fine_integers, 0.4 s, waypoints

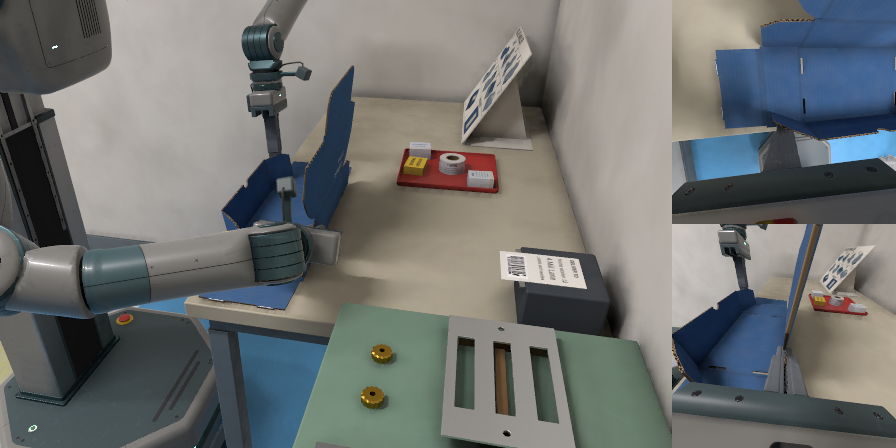R 595 -108 823, -2 91 -41, 100 0 -6, 3. L 440 154 823, 10 -16 -98, 7 -98 17, 0. Base. Camera 806 -909 1313, -19 85 -50, 98 21 -1
59498,-10798,82254,-15263,-14738,-9284,262,43985,15406,82254,29726,1205,1427,0,0,0,0

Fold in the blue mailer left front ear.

59485,-10764,82072,-15278,-14860,-9162,50,47167,12551,83229,29009,1110,199,0,-1,-5,-3
